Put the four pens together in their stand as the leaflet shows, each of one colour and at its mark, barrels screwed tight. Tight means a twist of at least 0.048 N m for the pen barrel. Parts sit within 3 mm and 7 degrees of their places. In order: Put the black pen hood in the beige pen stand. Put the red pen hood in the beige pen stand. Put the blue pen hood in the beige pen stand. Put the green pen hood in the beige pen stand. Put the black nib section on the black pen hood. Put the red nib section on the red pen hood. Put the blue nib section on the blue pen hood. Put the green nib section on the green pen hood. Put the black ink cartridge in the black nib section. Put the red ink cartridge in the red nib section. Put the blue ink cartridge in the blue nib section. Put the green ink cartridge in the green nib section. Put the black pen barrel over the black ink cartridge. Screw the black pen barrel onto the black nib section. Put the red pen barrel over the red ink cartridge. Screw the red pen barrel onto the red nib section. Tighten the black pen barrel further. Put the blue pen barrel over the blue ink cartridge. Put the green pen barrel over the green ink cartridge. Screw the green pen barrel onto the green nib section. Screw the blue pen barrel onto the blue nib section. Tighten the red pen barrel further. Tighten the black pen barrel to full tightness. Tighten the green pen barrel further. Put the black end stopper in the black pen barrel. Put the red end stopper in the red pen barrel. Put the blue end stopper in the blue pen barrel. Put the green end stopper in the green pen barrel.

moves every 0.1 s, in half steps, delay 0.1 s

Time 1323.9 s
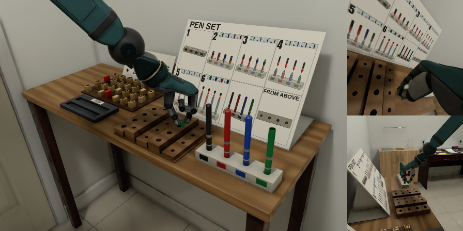C529 R502586411500600500597500525002t514534624i516557625m506545563e412473384

R523412482500504500500
R530418474501506502500
R544434463501508502500
R559454451500510500500
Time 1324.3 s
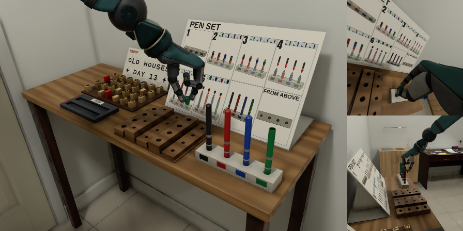C529 R506571408500600500597500522002t514534624i516557625m506545563e407469381

R566476443500512500500t503513496m500500499
R569492440500512500500
R571500436500512500500
R573504435499512498500
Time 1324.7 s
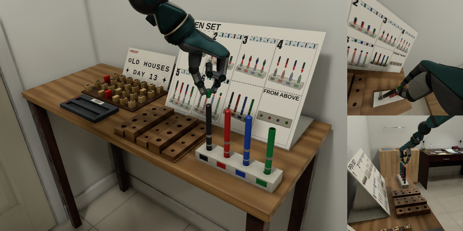C529 R519564397499600500599501514002t515534624i516557625m507545563e413472378

R575502435499512498500
R571500436499512498500
R565500442499510498500
R556504451499508498500
